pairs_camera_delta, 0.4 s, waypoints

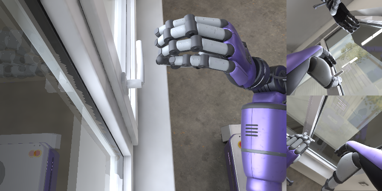R 169 -408 655, 7 44 89, -100 5 6, 168, tips 26 -18 216, 37 182 218, 7 183 219, -22 184 213, -49 181 180. L 55 -118 699, -100 5 6, 7 45 89, 71, tips 26 -33 218, 37 -130 219, 7 -130 219, -22 -131 212, -48 -135 191. Camera 1842, -7 -44 -89

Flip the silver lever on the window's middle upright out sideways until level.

R: position x=+0 y=+0 z=-1 rotation rx=+0.0 ry=-0.1 rz=+0.0 | L: position x=+59 y=-4 z=-4 rotation rx=+0.1 ry=-0.2 rz=-0.4 grip=+1 thumb thumb_x=+0 thumb_y=+0 thumb_z=+0 index index_x=+0 index_y=-1 index_z=+0 middle middle_x=+0 middle_y=+0 middle_z=+0 ring ring_x=+0 ring_y=+0 ring_z=+0 little little_x=+0 little_y=+0 little_z=+0
